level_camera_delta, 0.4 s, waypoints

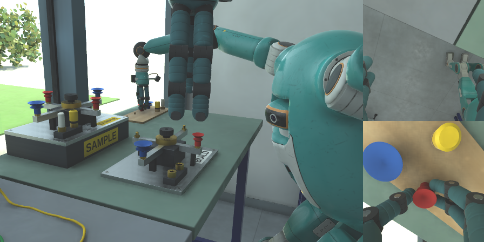R -165 296 1328, 0 100 -1, 39 -1 -92, 18, tips 0 -19 145, 12 16 147, -12 18 146. L 12 62 361, 0 100 0, 4 0 100, 126, tips 0 75 145, 12 -74 147, -12 -74 147. Base. Camera 1150, 1 26 96, 100 -3 0

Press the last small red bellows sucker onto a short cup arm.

R500500500500500500482t500523489i500481492m500483493 B500500500
